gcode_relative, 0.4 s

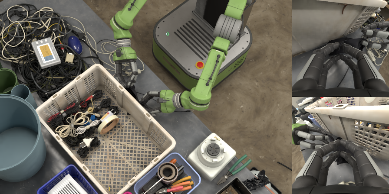R 643 142 72, 52 75 -42, 72 -65 -26, 0, tips 18 -5 147, 18 5 148, -18 5 148, -18 -8 150. L 643 244 46, 55 -66 -52, -59 -74 32, 0, tips 19 4 148, 18 -8 148, -18 -5 148, -18 5 148. Camera 1145 805 1795, -28 -30 -91, -75 66 1

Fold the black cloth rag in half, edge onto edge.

T1 G91 G1 X13.0 Y-6.9 Z-10.8 A5.9 B4.7 C-2.6 S0.0
T2 G91 G1 X8.4 Y-8.3 Z-5.1 A-6.5 B5.8 C8.3 S0.0
